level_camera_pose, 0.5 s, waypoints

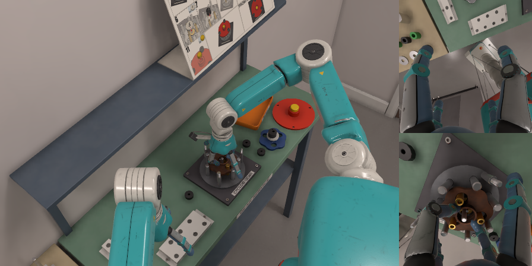R 19 1033 752, 1 100 0, 79 0 61, 28, tips 0 -20 122, 84 0 118, 0 22 122, -83 0 119. L -131 777 358, 0 100 0, 27 0 96, 126, tips 0 73 123, 73 0 123, 0 -73 123, -73 0 123. Camera 1100, -4 77 64, 100 5 0
R505758438501600500579500561028t500500500i500500500m500500500r500500500 L467694340500600500527500596126t500500500i500500500m500500500r500500500

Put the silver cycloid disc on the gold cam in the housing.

R506745441501600499581500559014t500524485i493500504m500466477r498500499
